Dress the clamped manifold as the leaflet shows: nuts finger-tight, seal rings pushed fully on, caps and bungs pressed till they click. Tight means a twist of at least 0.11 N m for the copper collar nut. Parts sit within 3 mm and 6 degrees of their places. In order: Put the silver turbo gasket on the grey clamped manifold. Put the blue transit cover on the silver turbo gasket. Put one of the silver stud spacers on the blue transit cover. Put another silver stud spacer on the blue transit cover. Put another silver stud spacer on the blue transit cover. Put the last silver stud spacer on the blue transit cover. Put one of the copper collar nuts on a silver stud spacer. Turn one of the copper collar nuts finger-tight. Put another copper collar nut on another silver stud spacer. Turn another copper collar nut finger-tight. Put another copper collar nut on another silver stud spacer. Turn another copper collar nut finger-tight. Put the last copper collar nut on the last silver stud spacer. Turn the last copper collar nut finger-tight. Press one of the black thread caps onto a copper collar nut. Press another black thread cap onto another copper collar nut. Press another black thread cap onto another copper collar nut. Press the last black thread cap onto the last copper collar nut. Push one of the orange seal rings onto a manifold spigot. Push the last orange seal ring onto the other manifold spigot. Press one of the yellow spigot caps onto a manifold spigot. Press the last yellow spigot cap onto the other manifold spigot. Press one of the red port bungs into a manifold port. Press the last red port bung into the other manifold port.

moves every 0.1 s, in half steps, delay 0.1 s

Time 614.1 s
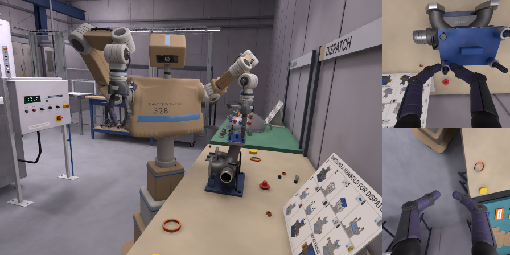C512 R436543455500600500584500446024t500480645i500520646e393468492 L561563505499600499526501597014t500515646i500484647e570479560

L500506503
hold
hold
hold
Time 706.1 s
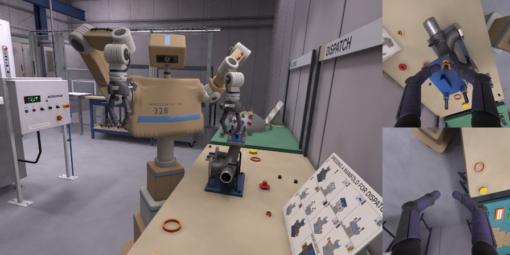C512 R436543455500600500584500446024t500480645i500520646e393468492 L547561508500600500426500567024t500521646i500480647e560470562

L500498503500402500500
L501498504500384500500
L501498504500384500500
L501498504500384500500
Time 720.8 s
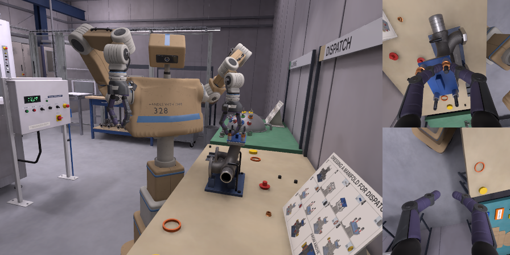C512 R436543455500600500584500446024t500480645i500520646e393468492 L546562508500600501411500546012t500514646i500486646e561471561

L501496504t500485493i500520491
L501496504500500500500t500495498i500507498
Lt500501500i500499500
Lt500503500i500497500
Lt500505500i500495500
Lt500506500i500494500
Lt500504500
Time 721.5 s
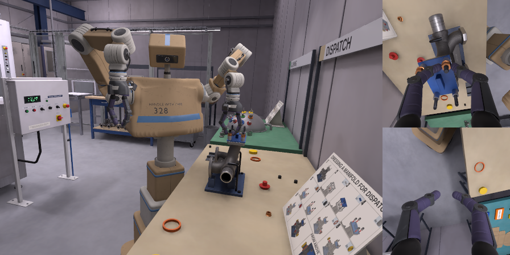C512 R436543455500600500584500446024t500480645i500520646e393468492 L547561508500600501411500546018t500518646i500483647e561471561

Li500498500
hold
hold
Rt500498500i500502500 L500494503
L501490504
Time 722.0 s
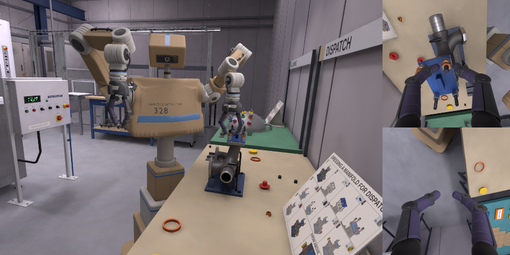C512 R436543455500600500584500446024t500480645i500520646e393468492 L547561508500600501411500546026t500522646i500479647e561471561

L501480504
L501468504500498500500
L501450504500492500500
L505434506500484500500
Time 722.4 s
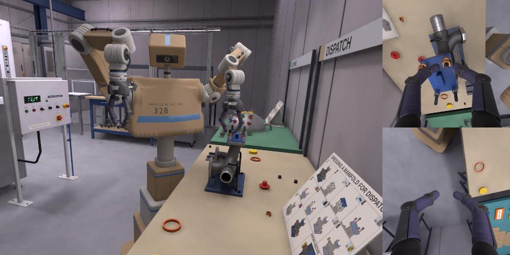C512 R436543455500600500584500446027t500478645i500522646e393468492 L547557509500600501411500546026t500522646i500479647e560470563

L525426518500466500500
L547428532500446500500e509484534
L567450544500434500500e529496536
L580478551500430500500
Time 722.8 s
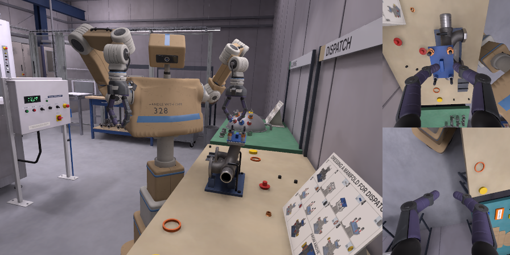C512 R436543455500600500584500446027t500478645i500522646e393468492 L552543512500600500402500522026t500522646i500479647e560465570

L586496554502430499500
L581506552502436499500
L568510545502450499500
L553510537502464499500
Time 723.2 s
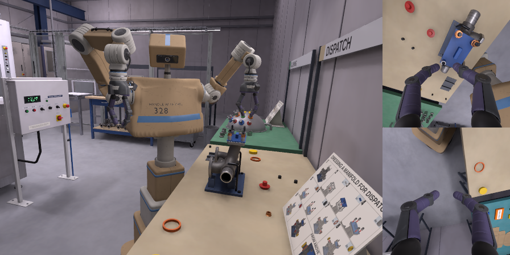C512 R436543455500600500584500446027t500478645i500522646e393468492 L569541522499600499404499472026t500522646i500479647e570467579

L536508525500480497500
L521504516500490497500
L508500509502496499500
hold
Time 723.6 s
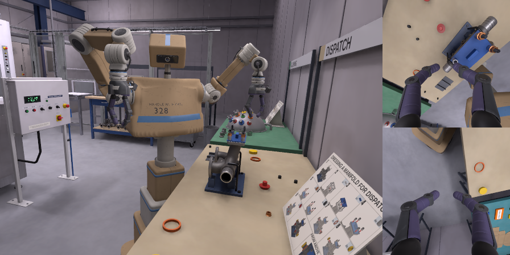C512 R437543455500600500584500446027t500478645i500522646e393468492 L578543528500600500411500455026t500522646i500479647e574469584

hold
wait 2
L498498501
hold
hold
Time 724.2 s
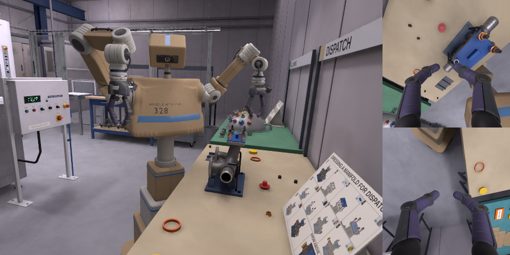C512 R436543455500600500584500446027t500478645i500522646e393468492 L579543528500600500411500454026t500522646i500479647e574468584

L497498503
hold
hold
B500499502
B501495508
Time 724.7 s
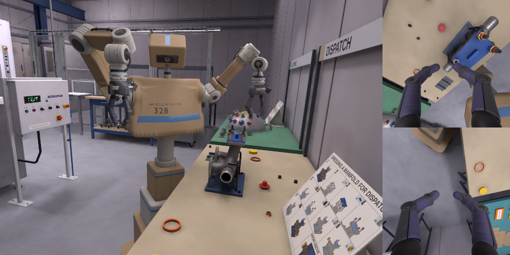C512 R436543455500600500584500446027t500478645i500522646e393468492 L578543528500600500411500454026t500522646i500479647e574468584

B503490517
B505486526
B506481534
B508476542
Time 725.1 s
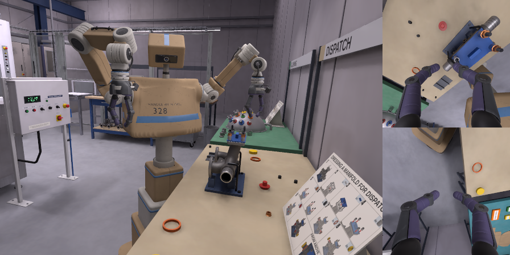C512 R440543451500600500587500450027t500478645i500522646e395468485 L578543531500600500413500450026t500522646i500479647e571469586

B510471551
B511468558
B512464564
B514461569
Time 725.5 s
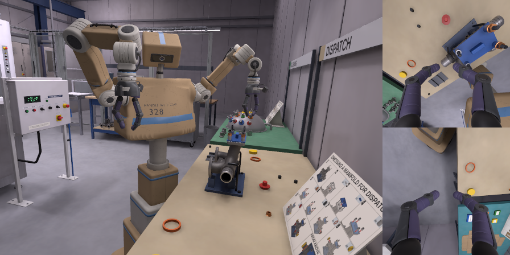C512 R449543440500600500593500464027t500478645i500522646e400468467 L575543538500600500422500438026t500522646i500479647e560469592

B515459573
B515457577
B516455581
B517455581
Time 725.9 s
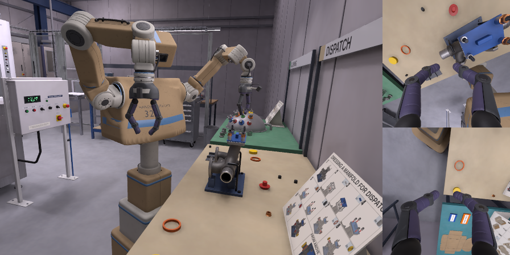C512 R467543425500600500599500485027t500478645i500522646e413468441 L568543549500600500437500422026t500522646i500479647e541469598

B517455581
B517454583
B516456579
B516456579
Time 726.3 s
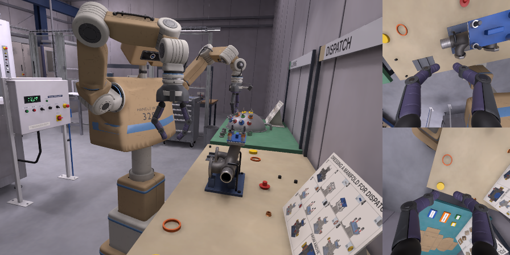C512 R490543414500600500600500510027t500478645i500522646e434468417 L557543559500600500458500409026t500522646i500479647e520469600

B515458575
B514461570
B513464565
B511466560
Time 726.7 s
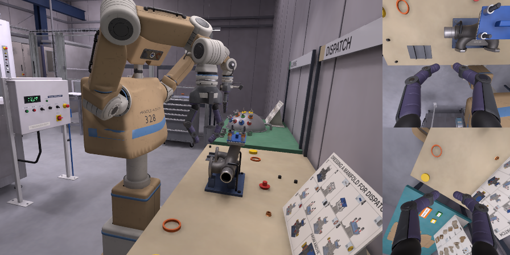C512 R513543409500600500595500532027t500478645i500522646e458468399 L546543565500600500480500402026t500522646i500479647e500469597

B509471551
B508475544
B507480536
B506484529
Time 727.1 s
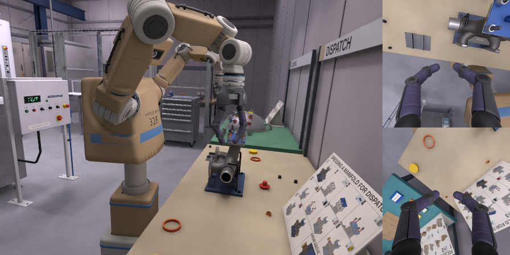C512 R530543409500600500589500547027t500478645i500522646e477468390 L537543568500600500496500400026t500522646i500479647e486468593

B503489519
B501494510
hold
hold
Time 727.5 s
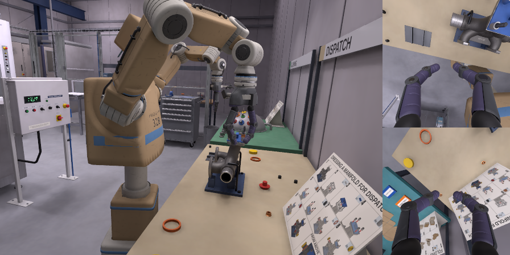C512 R537543410500600500585500552027t500478645i500522646e485468387 L534543569500600500502500400026t500522646i500479647e481468590

hold
hold
hold
hold
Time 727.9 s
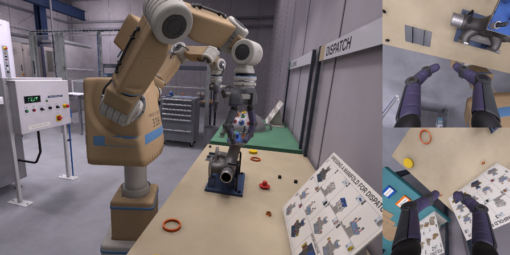C512 R537543410500600500585500552027t500478645i500522646e485468387 L534543570500600500502500400026t500522646i500479647e481469590

hold
hold
R497502497500498500500
R499510493500494500500
R503526487500488500500
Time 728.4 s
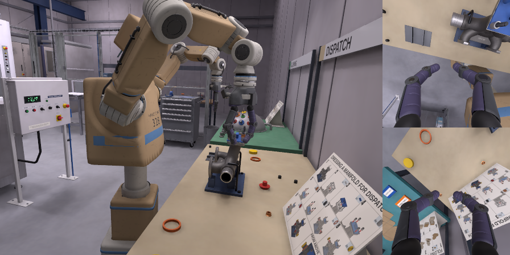C512 R537543410500600500585500553027t500478645i500522646e485468387 L534543569500600500502500400026t500522646i500479647e481468590

R504540483500480500500
R505558478500468500500e523534474
R507570471500456500500e526546466
R509580464500442500500e529556463
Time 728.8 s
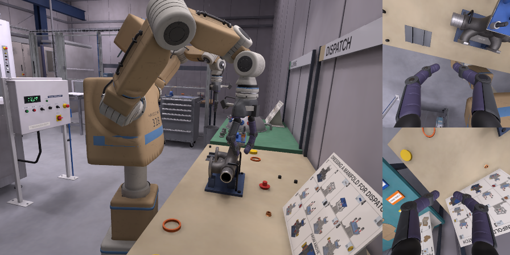C512 R538552406500600500576500565027t500478645i500522646e488473383 L534543570500600500502500400026t500522646i500479647e481469590

R511588460500430497500e531564462
R514592457500424497500e529568463
R514590455499418498500e527570470
R515588452499414498500e527572476
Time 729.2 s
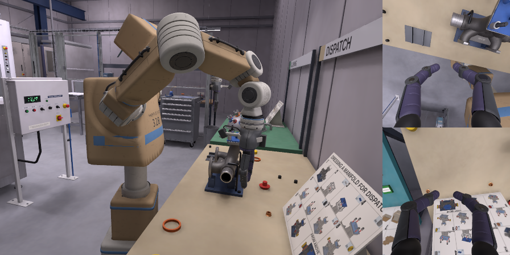C512 R541571398500600501535500594027t500478645i500522646e494486375 L534543569500600500502500400026t500522646i500479647e481468590

R516586450500414497500e521568478
R518584449500416497500e518570480
R518582444499418498500e520570489
R521578437499418498500e519568495
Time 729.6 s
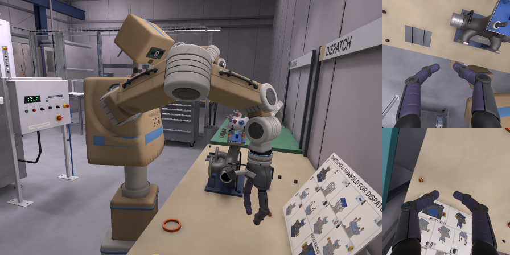C512 R545591387499600501472499596027t500478645i500522646e498501369 L534543569500600500502500400026t500522646i500479647e481468590

R524572434500424497500e517564499
R524558434499438496500e515554503
R523546437497450497500e520546512
R521530444499462498500e525540521
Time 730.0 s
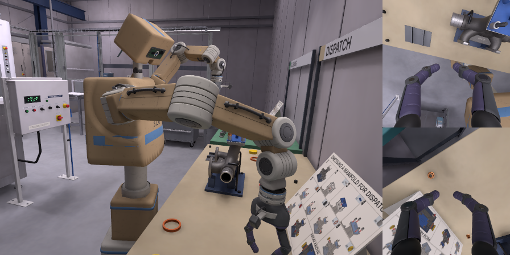C512 R550607373499600501426499567027t500478645i500522646e501514368 L534543569500600500502500400026t500522646i500479647e481468590

R517518455499474498500e522532523
R511510473499484496500e516522513
R505506488500492497500e509516511 Le506502495
R500502497499496498500e506508508
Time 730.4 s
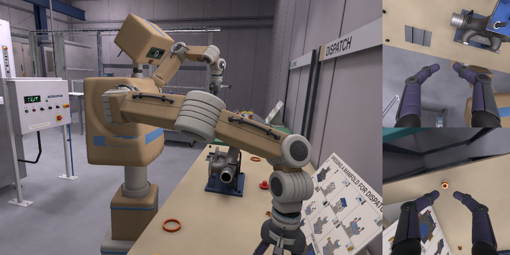C512 R554613362499600500413499550027t500478645i500522646e505521372 L534543569500600500502500400026t500522646i500479647e482468591

Re505506506
hold
hold
hold
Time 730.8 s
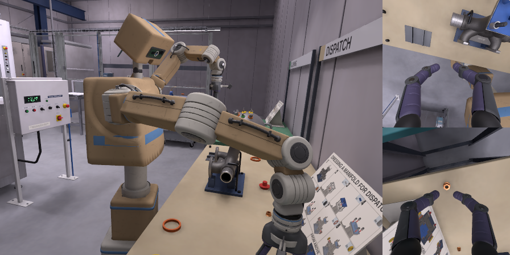C512 R555614362500600500412500548027t500478645i500522646e505522372 L534543569500600500502500400026t500522646i500479647e481468590

R497496503
hold
hold
R495496504
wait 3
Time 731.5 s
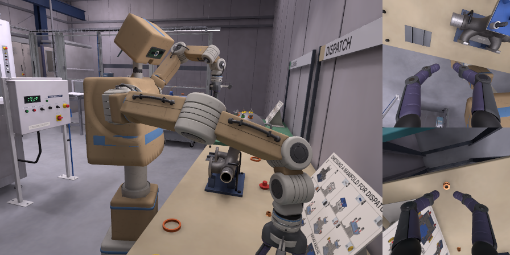C512 R555614362500600500412500548027t500478645i500522646e505522372 L534543569500600500502500400026t500522646i500479647e481468590

R497504503
R497514503
R497528505
R498538507
R498540504
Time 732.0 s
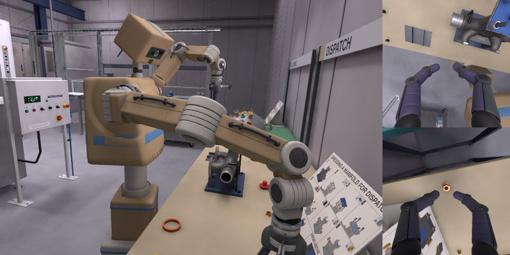C512 R555618362500600500412500548027t500478645i500522646e505524373 L534543569500600500502500400026t500522646i500479647e481468590

R498536504t500503500i500496500
R497524503
R496512501t500503501i500496500
Rt500503501i500495500
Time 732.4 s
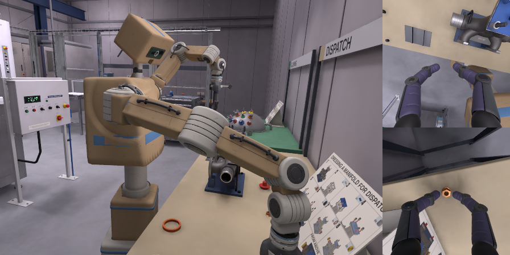C512 R555626363500600500412500548023t500480645i500520646e507530375 L534543569500600500502500400026t500522646i500479647e481468590

Rt500504500
Rt500505500i500496500
R497496503t500505500i500495500
Rt500501500i500499500
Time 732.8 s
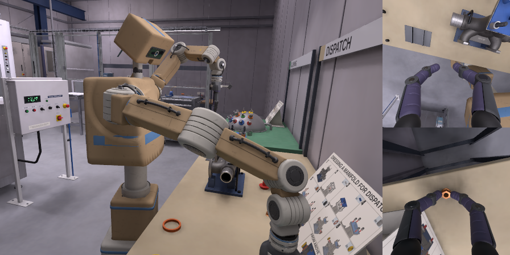C512 R555627362500600500412500548015t500484646i500516647e507530375 L534543569500600500502500400026t500522646i500479647e481468590

Rt500503498i500494497
R497496503t500505497i500491496
R497492503t500506498i500491497
R497486503
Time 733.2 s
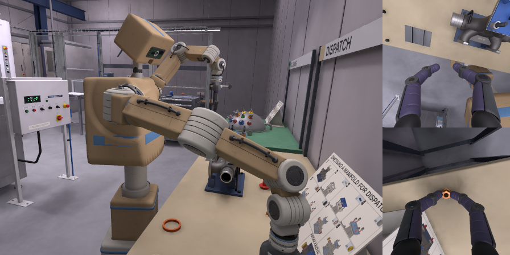C512 R555627363500600500412500548013t500485646i500514646e507530375 L534543569500600500502500400026t500522646i500479647e481468590

R497474503
R495462504500498500500
R493444516500490500500
R491428533500476500500
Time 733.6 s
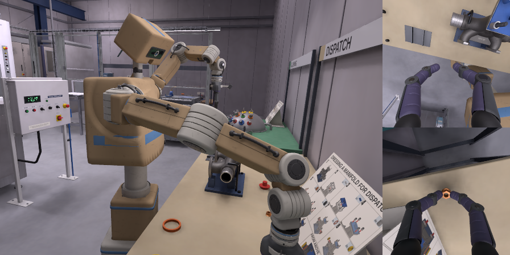C512 R555622363500600500412500548013t500485646i500514646e506527374 L534543569500600500502500400026t500522646i500479647e481468590

R490420554500458500500
R489418571501444502500
R488420577500432503500
R488422580500424503500
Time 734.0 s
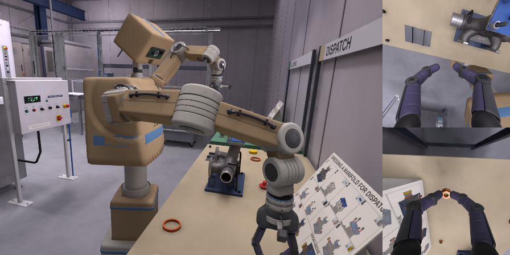C512 R554606373501600500402501521013t500485646i500514646e503516370 L533543569500600500502500400026t500522646i500479647e481468590

R488422580501418502500
R487424575501416502500
R487428575501414502500
R488432574501414502500e509448539
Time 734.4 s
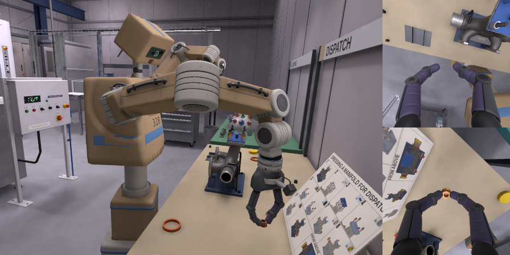C512 R552590390501600500408501462013t500485646i500514646e502504373 L534543569500600500502500400026t500522646i500479647e482468590

R490432573500412503500e506438549
R489432571500414503500e503438552
R489432571501414502500e501444551
R489432571501414502500
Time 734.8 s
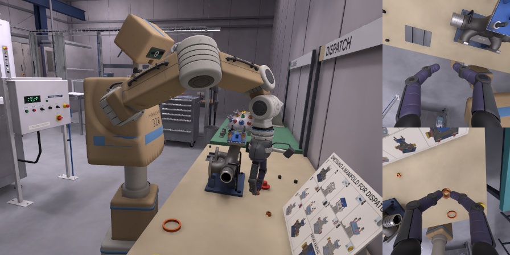C512 R550575405500600500450500413013t500485646i500514646e503492381 L534543569500600500502500400026t500522646i500479647e481468590

R488430574501412502500
R488430574500416500500
R488428577500418500500
R488424580501418502500
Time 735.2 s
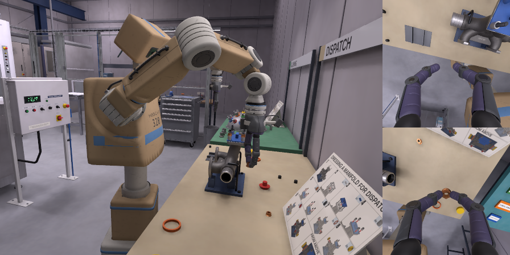C512 R548561421500600499513499401013t500485646i500514646e501481392 L534543569500600500502500400026t500522646i500479647e481469590

R488426580501426502500e481452581
R488430574501434502500e472452582
R489438563501448502500
R491448552502462499500
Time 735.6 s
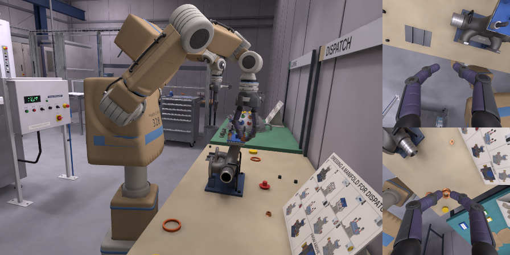C512 R546545438500600499564500423013t500485646i500514646e497470409 L534543570500600500502500400026t500522646i500479647e481468590

R494464536502476499500
R495480519501488502500
R497490505
R497496500
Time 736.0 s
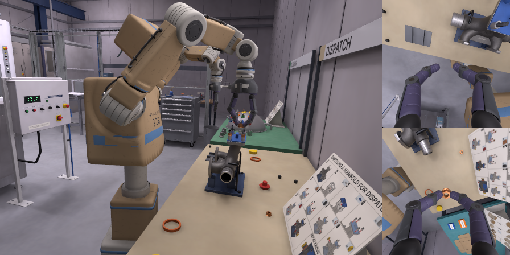C512 R545537447500600500578500438013t500485646i500514646e493466419 L534543570500600500502500400026t500522646i500479647e482468590

hold
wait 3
R496500495
R496500493
hold
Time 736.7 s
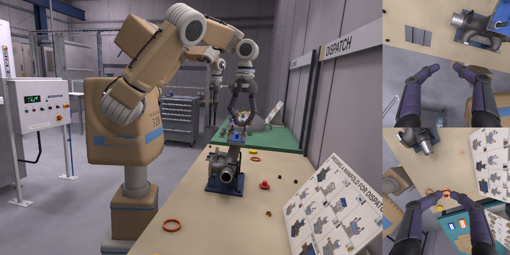C512 R545537447499600500578500438013t500485646i500514646e493466419 L534543570500600500502500400026t500522646i500479647e481468590

hold
hold
B500501500
B503507502
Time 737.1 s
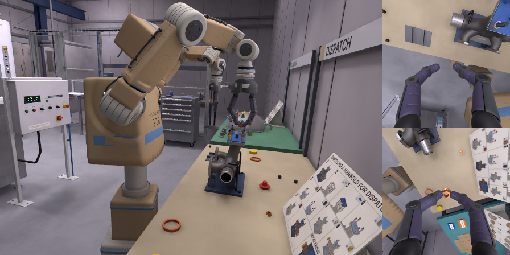C512 R545537447499600500578500438013t500485646i500514646e493466418 L534543570500600500502500400026t500522646i500479647e482468590

B507517505
B510528509
B513538512
B517548515
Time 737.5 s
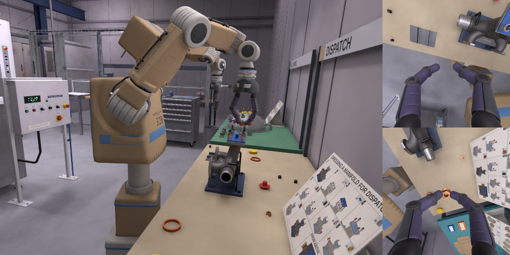C512 R549537457499600500579501439013t500485646i500514646e497466426 L535543580500600501504501400026t500522646i500479647e483469598

B520554517
B521558518
B521561518
B521560518
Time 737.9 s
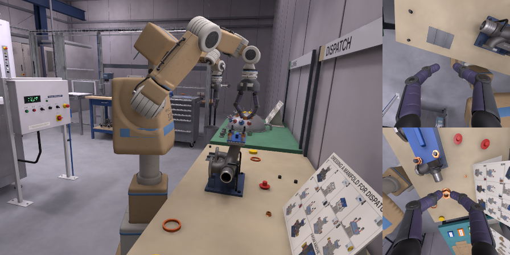C512 R558537488499600500583500443013t500485646i500514646e507466452 L538543609500600500509500400026t500522646i500479647e485469623

B521558518
B518552516
B516545514
B513536511
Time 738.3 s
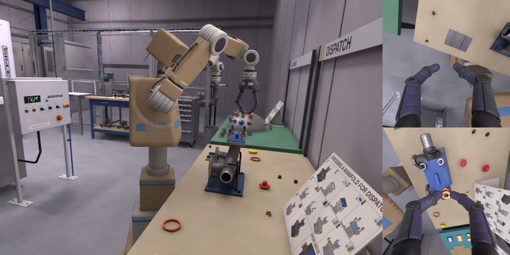C512 R565537519499600500585500448013t500485646i500514646e517466480 L540543639500600500514500401026t500522646i500479647e485468650

B509525508
B505514504
hold
hold
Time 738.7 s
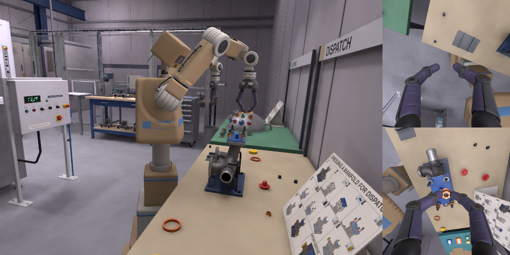C512 R568537530499600500586500449013t500485646i500514646e521466493 L540543650500600500516500401026t500522646i500479647e485468662

hold
hold
hold
hold
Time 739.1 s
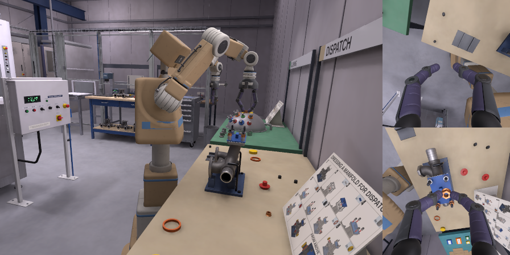C512 R568537530500600500586500449013t500485646i500514646e521466494 L540543650500600500516500401026t500522646i500479647e485468663

hold
hold
R497510497
R496524498
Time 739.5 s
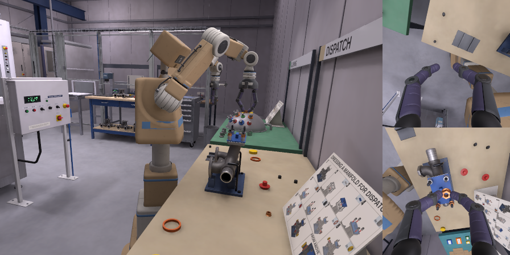C512 R568537529500600500586500449013t500485646i500514646e521466494 L540543649500600500516500401026t500522646i500479647e485468663

R496532498
R496530498502498499500
R496518498
hold
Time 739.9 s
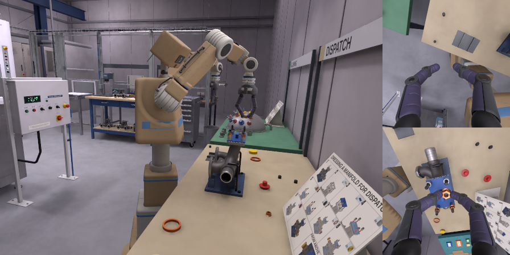C512 R568544530500600500587500450013t500485646i500514646e524468491 L540543650500600500516500401026t500522646i500479647e485469663

hold
hold
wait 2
R499498498
hold
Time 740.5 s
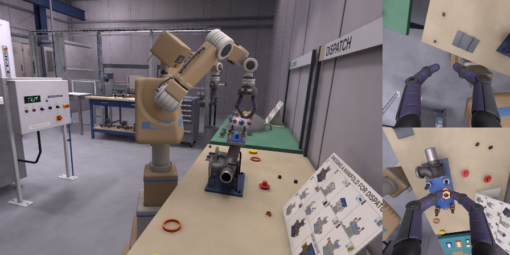C512 R568544530500600500587500450013t500485646i500514646e525468490 L540543650500600500516500401026t500522646i500479647e485468663

hold
hold
R497506500
R497514500
R498524501
